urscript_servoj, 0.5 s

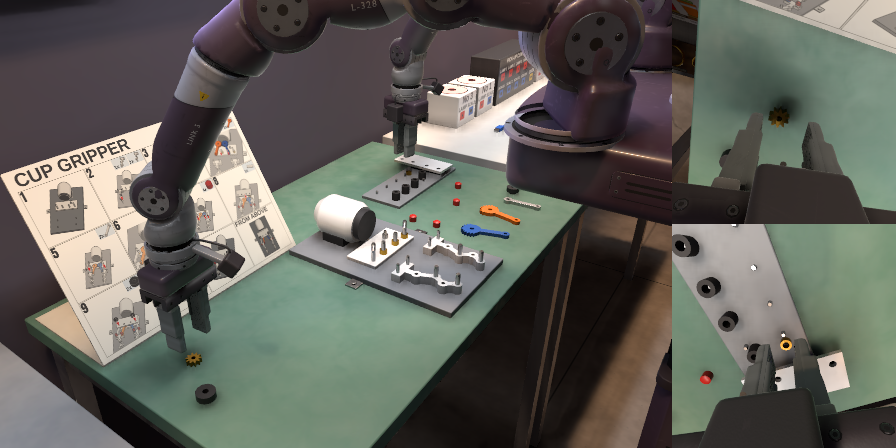R joints 8 62 23 62 1 34 -88, 539 -257 76, 0 1 -100, 98 -19 0, 21. L joints 35 68 18 63 0 31 -30, 452 465 49, 0 0 -100, 10 -99 0, 39. Torso joints 927. Base. Camera -127 858 571, 54 -69 -47, -79 -61 -2
servoj([0.1456, 1.0754, 0.3989, 1.0755, 0.0114, 0.5867, -1.5345]) # right
rq_move(199) # right
servoj([0.6179, 1.1836, 0.3119, 1.0997, 0.0039, 0.5492, -0.5169]) # left
rq_move(150) # left
set_torso([0.927])
set_base([0.000, 0.000, 0.0000])

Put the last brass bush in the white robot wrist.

servoj([0.1605, 1.1327, 0.3852, 1.0278, 0.0008, 0.5849, -1.5533]) # right
set_base([0.000, 0.000, -0.0001])
